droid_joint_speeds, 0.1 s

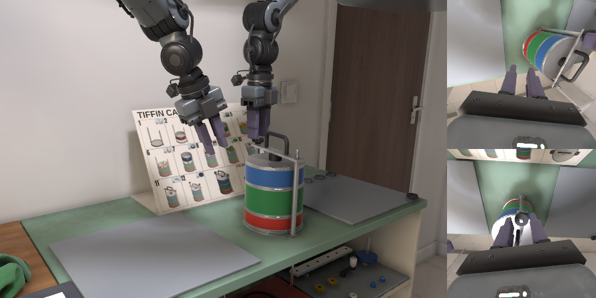R joints 98 -1 -128 99 -51 2 -5, 385 7 221, 0 0 -100, 23 -97 0, 36. L joints 85 59 -120 123 -44 -6 -43, 322 190 223, -5 -37 -93, -13 -92 38, 24. Torso joints 675. Base. Camera -370 693 414, 78 -59 -23, -60 -80 1

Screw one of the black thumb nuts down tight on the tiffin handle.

[0.18, -0.10, -0.16, 0.06, 0.21, 0.10, -1.81, 0.62, 0.02, 0.01, 0.01, 0.03, -0.03, 0.01, 0.02, 0.75, -0.013, 0.000, 0.000, 0.00]
